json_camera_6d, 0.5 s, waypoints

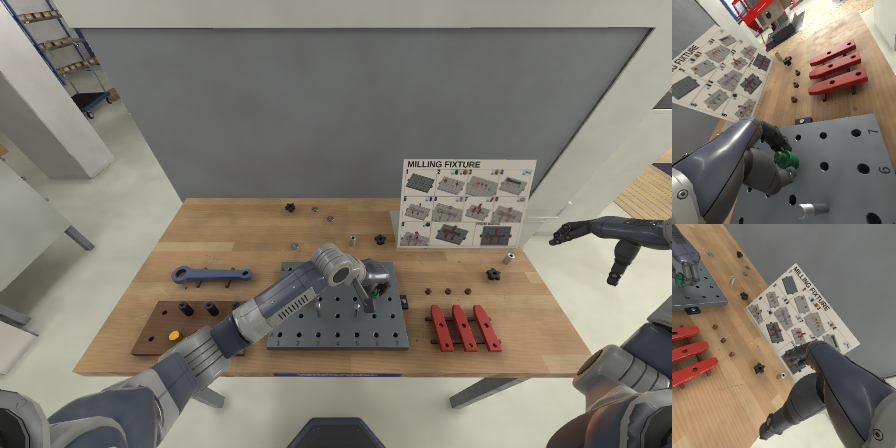R 538 76 535, 0 70 72, -43 -65 63, 96, tips 15 -12 123, 21 106 124, 4 106 125, -13 107 122, -28 104 102. L 104 193 682, 4 70 72, -86 38 -33, 21, tips 15 -30 124, 23 -65 125, 6 -66 124, -10 -43 56, -22 -41 51. Base. Head 0 46. Camera 1532, 0 -70 -72
{"right": {"position": [0.538, 0.076, 0.535], "rotation": [-0.901, 0.311, -0.303, -0.434, -0.646, 0.628], "gripper": 0.096, "thumb": [0.015, -0.012, 0.123], "index": [0.021, 0.106, 0.124], "middle": [0.004, 0.106, 0.125], "ring": [-0.013, 0.107, 0.122], "little": [-0.028, 0.104, 0.102]}, "left": {"position": [0.104, 0.193, 0.682], "rotation": [0.501, 0.607, -0.617, -0.865, 0.380, -0.328], "gripper": 0.021, "thumb": [0.015, -0.030, 0.124], "index": [0.023, -0.065, 0.125], "middle": [0.006, -0.066, 0.124], "ring": [-0.010, -0.043, 0.056], "little": [-0.022, -0.041, 0.051]}, "base": [0.000, 0.000, 0.000], "head": [-0.003, 0.798]}

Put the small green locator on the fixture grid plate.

{"right": {"position": [0.537, 0.076, 0.535], "rotation": [-0.901, 0.310, -0.303, -0.434, -0.646, 0.628], "gripper": 0.096, "thumb": [0.015, -0.012, 0.123], "index": [0.021, 0.106, 0.124], "middle": [0.004, 0.106, 0.125], "ring": [-0.013, 0.107, 0.122], "little": [-0.028, 0.104, 0.102]}, "left": {"position": [0.105, 0.194, 0.683], "rotation": [0.500, 0.607, -0.618, -0.865, 0.379, -0.328], "gripper": 0.006, "thumb": [0.016, -0.045, 0.120], "index": [0.022, -0.057, 0.122], "middle": [0.006, -0.059, 0.122], "ring": [-0.010, -0.043, 0.056], "little": [-0.021, -0.041, 0.051]}, "base": [0.000, -0.001, -0.001], "head": [-0.016, 0.800]}
